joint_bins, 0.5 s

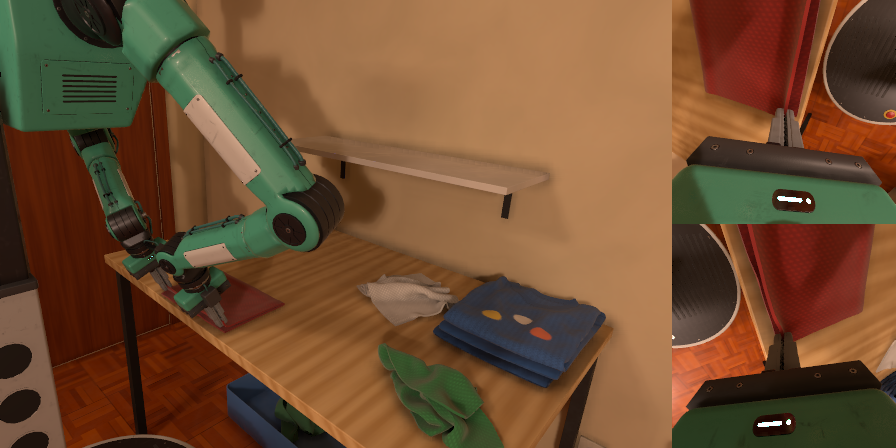R joints 29 35 -109 107 -6 -74 18, 272 -133 27, 41 -1 -91, 91 0 41, 3. L joints 30 33 -111 108 -5 -75 19, 264 118 30, 40 0 -92, -92 1 -40, 2. Torso joints 878. Base. Camera -232 -953 584, 70 64 -32, 69 -73 4

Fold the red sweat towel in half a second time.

128 126 129 127 128 128 128 0 128 130 128 129 127 129 128 1 128 128 128 128
